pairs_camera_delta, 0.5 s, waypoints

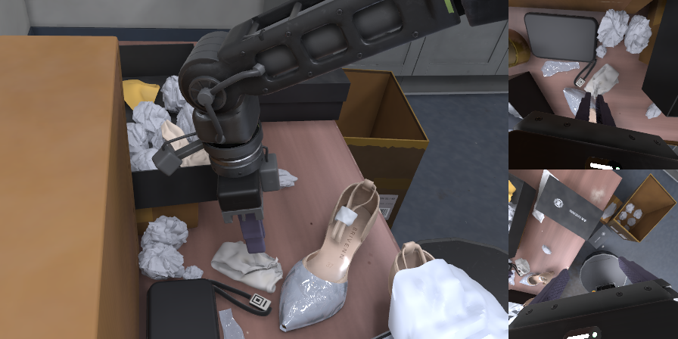R 277 -381 809, -10 74 66, 57 -51 65, 110. L 2 94 653, 15 73 66, -1 -67 74, 14. Camera 600, 10 -74 -66

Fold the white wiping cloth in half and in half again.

R: rotation rx=+0.0 ry=+0.0 rz=+0.0 | L: position x=+28 y=+45 z=+37 rotation rx=+7.1 ry=+2.4 rz=+19.7 grip=+4
